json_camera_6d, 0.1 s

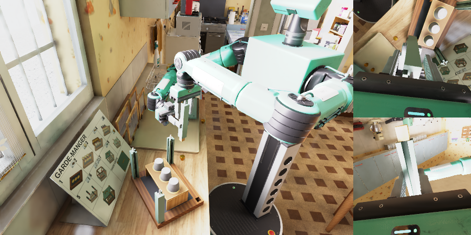R 24 24 886, 61 47 -64, 79 -31 52, 25. L 28 -17 854, -5 83 56, -79 31 -53, 50. Base. Camera 837, 4 -83 -56
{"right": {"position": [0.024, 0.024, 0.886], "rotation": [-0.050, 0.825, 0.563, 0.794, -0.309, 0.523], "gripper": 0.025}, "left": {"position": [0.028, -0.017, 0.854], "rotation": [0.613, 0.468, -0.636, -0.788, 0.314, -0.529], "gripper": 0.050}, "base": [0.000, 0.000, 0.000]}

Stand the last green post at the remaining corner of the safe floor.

{"right": {"position": [0.025, 0.024, 0.886], "rotation": [-0.050, 0.825, 0.564, 0.794, -0.309, 0.523], "gripper": 0.000}, "left": {"position": [0.029, -0.017, 0.854], "rotation": [0.613, 0.468, -0.636, -0.789, 0.314, -0.529], "gripper": 0.010}, "base": [0.000, 0.000, 0.000]}
